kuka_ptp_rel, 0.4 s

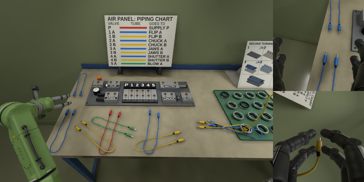R joints 70 9 62 79 130 -110 -15, 442 -453 442, 91 41 3, -17 30 94, 7, tips 18 -12 147, 18 11 147, -18 12 146, -18 -12 146. L joints 34 -30 74 82 46 -94 100, 540 419 121, 75 15 -64, 20 -98 0, 126, tips 18 74 147, 18 -74 147, -18 -74 147, -18 74 147. Torso joints 669. Base. Head 0 46. Camera 113 -1 637, 70 0 -72, 0 -100 0

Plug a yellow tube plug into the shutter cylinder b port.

R: GRIP(6.8)
